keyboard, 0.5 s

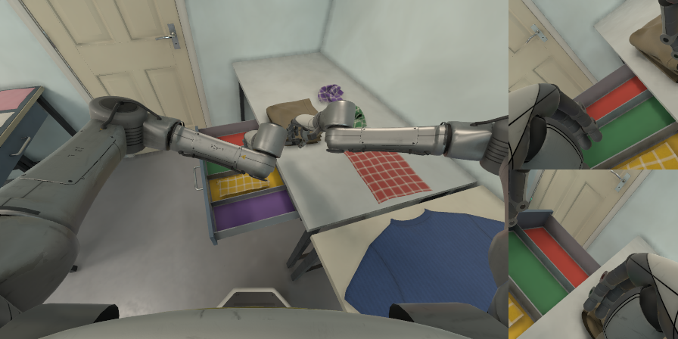R 167 528 562, -4 99 10, -53 -10 84, 36, tips 14 24 134, 25 76 135, 7 77 135, -12 78 132. L 10 527 484, -4 100 9, 35 10 -93, 36, tips 14 -24 134, 25 -77 135, 6 -77 135, -11 -78 132. Base. Head 0 52. Camera 1469, 0 79 62, 100 0 0

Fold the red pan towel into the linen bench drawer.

R> d59 r22 w41 k2 q7 l1 L> d68 r23 w22 k2 q7 l1 x1
